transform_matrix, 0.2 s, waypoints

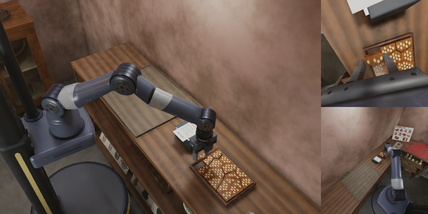R 514 -437 89, 0 0 -100, 100 6 -1, 50. Base. Camera -22 -1029 1130, 36 63 -69, 87 -49 0
matrix: -0.063 0.998 -0.005 0.514 0.998 0.063 -0.003 -0.437 -0.002 -0.005 -1.000 0.089; gripper: 0.050
base: 0.000 0.000 0.000

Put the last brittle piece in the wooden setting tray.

matrix: -0.087 0.996 -0.003 0.513 0.996 0.087 -0.009 -0.440 -0.009 -0.004 -1.000 0.071; gripper: 0.046
